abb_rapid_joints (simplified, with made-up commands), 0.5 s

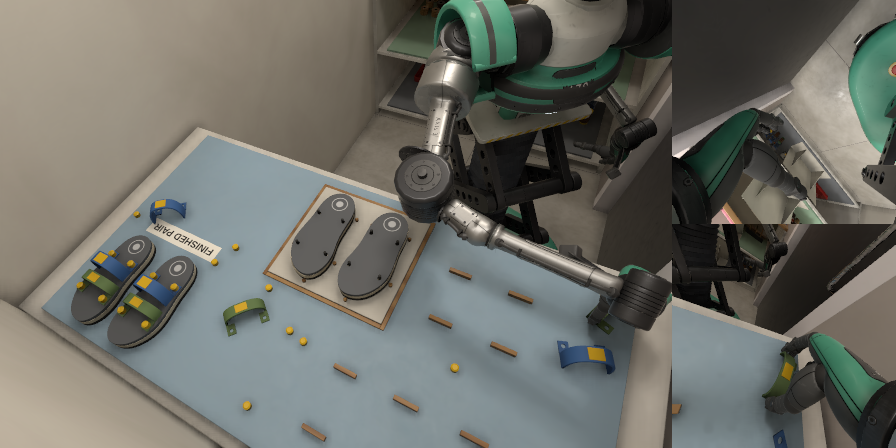R joints 82 38 -73 81 111 -84 -77, 506 -100 870, 1 0 -100, -45 89 -1, 75, tips 16 4 125, 23 96 127, 6 94 125, -10 40 60, -21 40 54. L joints -51 -2 4 135 -19 -101 43, 12 275 653, -77 -19 -61, -25 -78 57, 96, tips 15 12 123, 21 -106 124, 4 -106 125, -13 -107 122, -28 -104 102. Torso joints 210. Base. Camera 705 -572 1596, -58 5 -81, 23 97 -10
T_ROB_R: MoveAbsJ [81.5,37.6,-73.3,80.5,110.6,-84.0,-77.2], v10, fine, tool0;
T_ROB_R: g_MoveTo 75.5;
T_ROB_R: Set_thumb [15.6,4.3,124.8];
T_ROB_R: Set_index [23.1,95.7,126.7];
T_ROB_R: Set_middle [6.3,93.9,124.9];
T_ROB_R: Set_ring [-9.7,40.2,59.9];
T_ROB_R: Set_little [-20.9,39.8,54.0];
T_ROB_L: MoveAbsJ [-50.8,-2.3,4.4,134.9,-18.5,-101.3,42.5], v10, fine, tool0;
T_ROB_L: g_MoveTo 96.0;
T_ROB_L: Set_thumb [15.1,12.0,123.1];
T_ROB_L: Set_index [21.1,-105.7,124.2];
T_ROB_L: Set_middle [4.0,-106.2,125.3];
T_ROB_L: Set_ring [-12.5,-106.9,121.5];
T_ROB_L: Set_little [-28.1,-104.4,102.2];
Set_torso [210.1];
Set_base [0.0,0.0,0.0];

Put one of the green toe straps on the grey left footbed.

T_ROB_R: MoveAbsJ [82.8,38.1,-72.2,81.3,111.3,-85.6,-75.8], v40, fine, tool0;
T_ROB_R: g_MoveTo 60.6;
T_ROB_R: Set_thumb [14.8,15.9,124.8];
T_ROB_R: Set_index [23.1,94.2,126.8];
T_ROB_R: Set_middle [6.3,81.8,124.1];
T_ROB_R: Set_ring [-9.7,41.3,57.1];
T_ROB_R: Set_little [-20.8,40.4,51.7];
Set_base [0.1,0.0,0.0];
